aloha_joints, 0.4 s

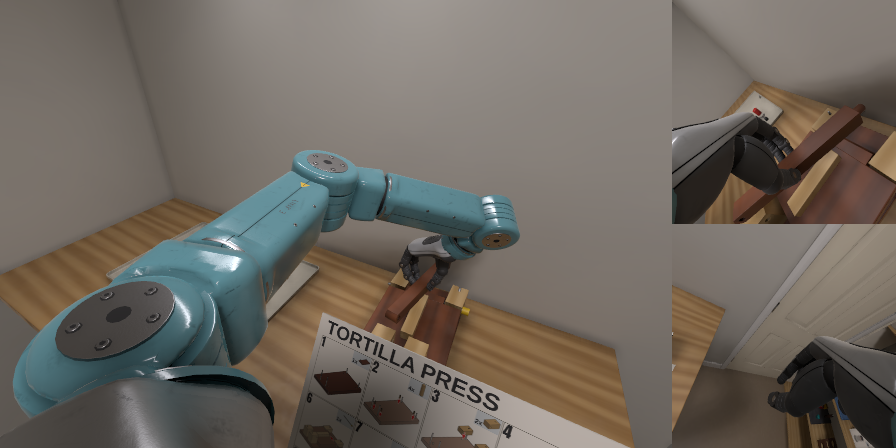R joints 88 44 -46 125 71 -115 65, 419 -201 404, 0 0 -100, 100 0 0, 7, tips 15 31 124, 15 63 125, 7 44 74. L joints 93 47 -103 78 68 -103 139, 502 431 161, 1 0 -100, 30 -95 0, 19, tips 16 -30 124, 24 -63 126, 6 -63 125. Torso joints 395. Base. Head 60 31. Camera 86 78 615, 43 74 -52, 87 -50 0
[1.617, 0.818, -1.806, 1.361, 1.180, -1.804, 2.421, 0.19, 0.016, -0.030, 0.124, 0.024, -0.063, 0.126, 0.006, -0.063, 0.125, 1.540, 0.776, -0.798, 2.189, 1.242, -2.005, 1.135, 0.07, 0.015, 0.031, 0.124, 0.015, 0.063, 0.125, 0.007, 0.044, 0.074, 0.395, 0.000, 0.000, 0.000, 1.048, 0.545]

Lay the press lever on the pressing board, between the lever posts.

[1.545, 0.757, -1.771, 1.225, 1.243, -1.837, 2.563, 0.04, 0.017, -0.049, 0.118, 0.022, -0.052, 0.122, 0.006, -0.054, 0.121, 1.540, 0.776, -0.797, 2.189, 1.243, -2.006, 1.135, 0.07, 0.015, 0.031, 0.124, 0.015, 0.063, 0.125, 0.007, 0.044, 0.074, 0.395, 0.000, 0.000, 0.000, 1.048, 0.545]
